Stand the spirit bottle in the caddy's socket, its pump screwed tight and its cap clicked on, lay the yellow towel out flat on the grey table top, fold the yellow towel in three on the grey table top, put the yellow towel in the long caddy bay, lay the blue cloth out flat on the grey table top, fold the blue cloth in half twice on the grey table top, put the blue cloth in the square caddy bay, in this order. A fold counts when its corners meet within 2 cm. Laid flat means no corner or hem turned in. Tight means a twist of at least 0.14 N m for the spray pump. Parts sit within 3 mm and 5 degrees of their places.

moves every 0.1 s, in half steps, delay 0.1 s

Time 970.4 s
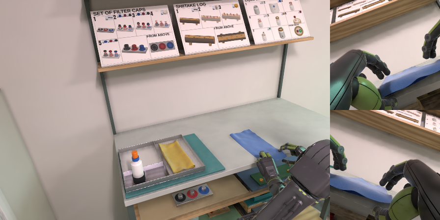C524 R636671470438546564484413547039t515520624i524574625m506574625r490540566l479539560e742661407 L609672461512546588515587453043t515482624i524424625m507424625r490460566l479461559e552657357

R494496508i500499500m500499500 L501496510t500499500i500501500m500501500
R497494506t500504500m500498500l500500499 L500492508t500496500i500502500m500502500
R499492504t500500501m500499500l501500500 L500490506t500500501i500501500m500501500
R500490503t500501500m500499500 L499488504t500497500i500501500m500502500
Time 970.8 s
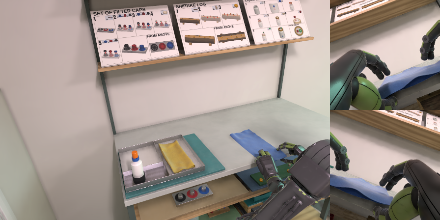C524 R635671471438546564484413548037t515521624i524573625m506573625r490540566l478539559e741662407 L609671463512546588515587453041t515481624i524425625m507425625r490460566l479461559e552657358

R500488503i500499500 L500488503t500499500i500501500
R499488501 L500486500t500495500i500502500m500502500
R500488500t500501500i500501500 L500486500t500499500m500502500
R500488500t500506499i500498500m500497499r500500499l500500499 L500488500t500496500i500502500m500502500
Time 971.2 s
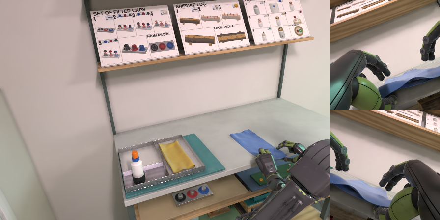C524 R635669472438546564484413548036t515521624i524572625m506572625r490540566l479539560e741662408 L609669464512546588515587453037t515478624i524427625m506427625r490460566l479461559e552657358

R501490501t501507499r500500497l500500498 L500486500t500501500
R501490501m500497499l500500497 L500486500t500497500m500502500
R500488503t500506499i500498500m500498500r500500497 L500488500t500501500i500501500m500501500
R499486504t500506499m500498500r500501498l500501498 L500488500t500495500i500502500m500502500
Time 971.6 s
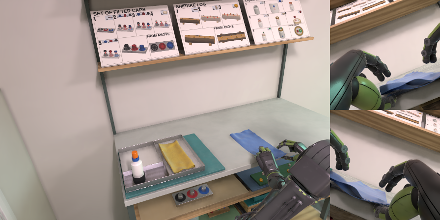C524 R635667472438546564484414548031t516524624i524570625m506569624r490540564l479539557e741661408 L609666464512546588515587453033t515476624i524429625m506429625r490460566l479461559e551656358

R499486504r500501498 L499488501t500501500i500501500m500501500
R498486507t500507499i500499500m500499500r500501498l500501498 L499488504
R497488508t499499501i500501500m500502501r500500502l500500502 L499490504m500499500
R497492508r500500502 L499492504
